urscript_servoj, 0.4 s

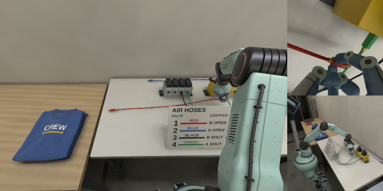R joints 34 42 80 -21 48 89, 448 -416 63, -10 -33 -94, -32 -88 34, 19, tips 0 28 100, 12 2 142, -12 1 142. Torso joints 281. Base. Camera 49 193 670, 66 -15 -74, -22 -98 0
servoj([0.5989, 0.7414, 1.3931, -0.3583, 0.8312, 1.5552])
rq_move(221)
set_thumb([0.000, 0.028, 0.100])
set_index([0.012, 0.002, 0.142])
set_middle([-0.012, 0.001, 0.142])
set_torso([0.281])
set_base([0.000, 0.000, 0.0000])

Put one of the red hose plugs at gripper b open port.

servoj([0.6122, 0.7137, 1.4064, -0.3516, 0.8362, 1.5084])
rq_move(247)
set_index([-0.005, 0.000, 0.133])
set_middle([0.004, 0.000, 0.133])
set_base([0.000, 0.000, 0.0003])
